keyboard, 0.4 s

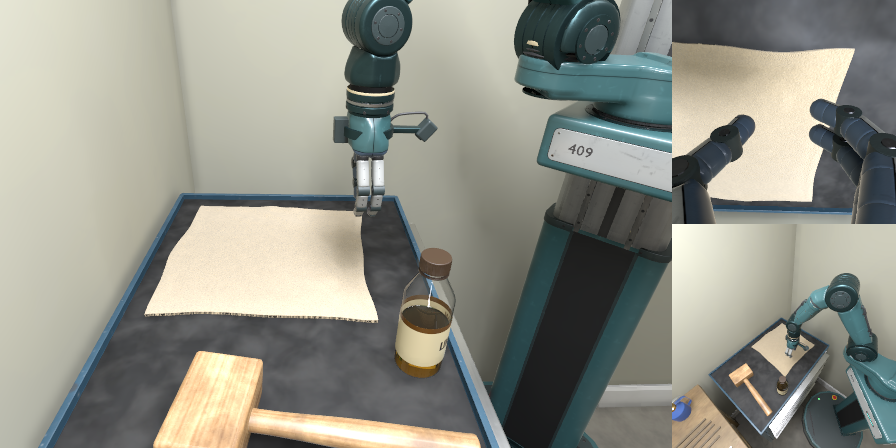R 48 276 556, 0 100 1, 14 1 -99, 35, tips 0 -26 122, 10 23 123, -10 23 123. Camera 1316, 2 50 87, 100 -4 0

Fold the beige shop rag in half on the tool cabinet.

> d6 f20 s47 e7 thumb 0 -2 1 index 0 5 1 middle 0 5 1
